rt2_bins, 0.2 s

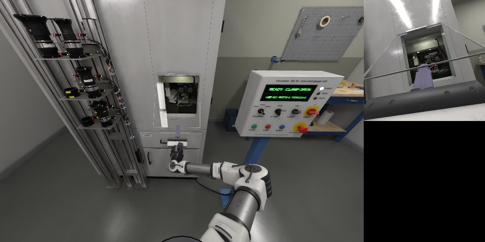R 847 23 167, 87 -3 50, -2 -100 -2, 0. Base. Head 0 34. Camera 259 0 620, 82 0 -57, 0 -100 0

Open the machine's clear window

0 102 129 157 126 129 128 254 128 128 128 128 128
